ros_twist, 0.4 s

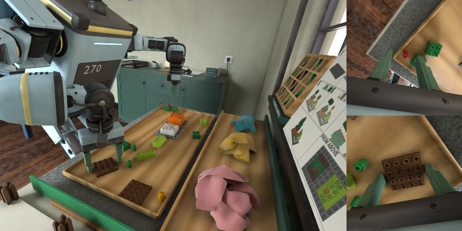R 392 -315 21, 0 0 -100, -53 -85 0, 75. L 373 287 94, 0 0 -100, 44 -90 0, 44. Base. Camera 721 -639 373, -32 86 -39, 93 37 7

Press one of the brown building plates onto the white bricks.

right_twist: {linear: {x: 0.002, y: 0.000, z: -0.002}, angular: {x: 0.00, y: 0.00, z: 0.02}}
right_gripper: {position: 0.035}
left_twist: {linear: {x: 0.000, y: 0.000, z: 0.000}, angular: {x: 0.00, y: 0.00, z: 0.00}}
left_gripper: {position: 0.044}
cmd_vel: {linear: {x: 0.000, y: 0.000}, angular: {z: 0.000}}
